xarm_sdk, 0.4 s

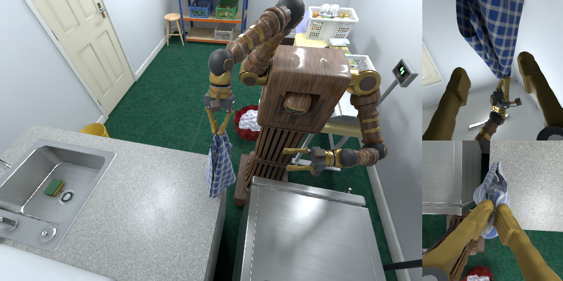R 472 -305 1310, 38 3 -93, -19 -98 -11, 2. L 422 -34 1138, 17 -98 -9, 98 18 -1, 60. Camera 876 -213 1796, -58 -17 -79, -23 97 -4
right.set_servo_cartesian([472.3, -305.5, 1309.9, -173.5, -21.2, -13.2])
right.set_gripper_position(17)
left.set_servo_cartesian([422.2, -34.4, 1137.8, -171.7, 84.9, 108.4])
left.set_gripper_position(511)

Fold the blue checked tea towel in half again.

right.set_servo_cartesian([471.6, -305.3, 1311.1, -173.5, -21.1, -13.2])
right.set_gripper_position(0)
left.set_servo_cartesian([422.0, -33.9, 1139.0, -171.6, 84.8, 108.5])
